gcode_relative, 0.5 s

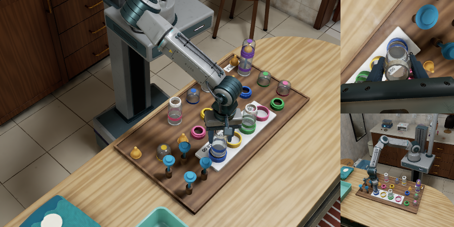R 627 -199 121, 0 0 -100, -56 -83 0, 51. Base. Camera 1181 -906 1260, -49 43 -76, 65 76 1

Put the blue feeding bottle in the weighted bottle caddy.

G91 G1 X-0.6 Y0.2 Z-21.0 A0.0 B0.0 C0.0 S40.4
